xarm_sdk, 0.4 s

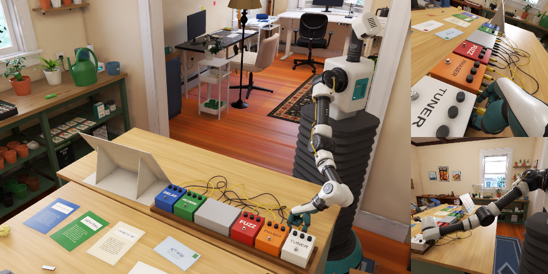R 437 -634 49, 24 -27 -93, -85 -52 -7, 12, tips 15 30 124, 15 71 126, 6 43 74, -10 40 66, -21 39 60. Base. Camera 1220 -1416 1051, -79 38 -48, 44 90 0
arm.set_servo_cartesian([436.8, -634.1, 48.6, -175.9, -20.6, -59.9])
arm.set_gripper_position(106)
arm.move_thumb(15.3, 30.0, 124.2)
arm.move_index(14.5, 71.1, 126.3)
arm.move_middle(6.0, 43.0, 74.3)
arm.move_ring(-9.9, 40.3, 65.8)
arm.move_little(-21.0, 39.1, 59.9)
base.move(0.0, 0.0, 0.0)

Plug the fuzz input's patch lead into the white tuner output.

arm.set_servo_cartesian([429.1, -622.8, 48.1, -175.8, -20.7, -59.9])
arm.set_gripper_position(59)
arm.move_thumb(14.8, 31.0, 124.2)
arm.move_index(15.2, 62.2, 125.2)
arm.move_middle(5.9, 43.1, 74.5)
arm.move_ring(-9.9, 40.3, 65.9)
arm.move_little(-20.9, 39.1, 60.0)
base.move(0.0, -0.1, 0.0)
